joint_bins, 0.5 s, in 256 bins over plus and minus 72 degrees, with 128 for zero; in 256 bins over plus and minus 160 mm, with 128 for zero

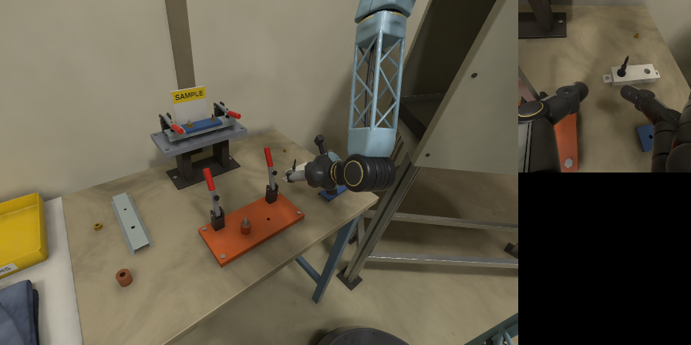R joints 30 74 16 134 11 -85 75, 576 -170 114, 72 -40 -57, -46 -89 5, 44, tips 0 -35 176, 30 121 160, 0 33 177, -30 124 157. Torso joints 811. Base. Camera 334 421 583, 45 -65 -62, -80 -60 5

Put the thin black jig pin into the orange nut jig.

133 128 124 118 125 138 128 73 128 128 128 128 127 129 128 128 128 128 128 128 128 128 128 128
